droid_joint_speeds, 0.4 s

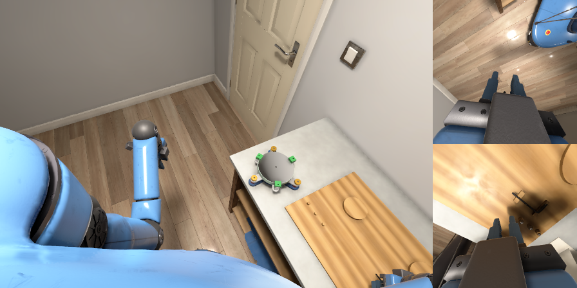R joints 58 -9 118 1 -109 -58, 236 -462 84, 1 1 -100, 0 -100 -1, 20. L joints 25 3 108 2 -109 -108, 420 363 98, 4 -2 -100, -99 -10 -4, 30. Torso joints 798. Base. Camera 98 22 852, 53 17 -83, 31 -95 0

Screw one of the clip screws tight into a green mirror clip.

[0.30, 0.10, -0.22, -0.01, 0.11, -0.51, 0.79, 0.00, 0.00, 0.00, 0.00, 0.00, 0.00, 0.68, 0.000, 0.000, 0.000, 0.000]
